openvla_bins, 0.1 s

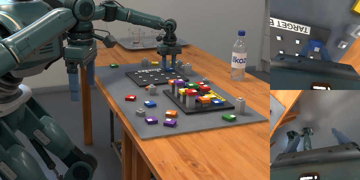R -136 -5 967, 0 94 35, -21 34 -92, 110. L 165 -107 1804, 0 94 35, 94 -12 31, 35. Base. Camera 1308, 0 -94 -35

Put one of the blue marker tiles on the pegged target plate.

128 128 128 128 128 128 255 128 129 128 128 128 128 114 128 128 128
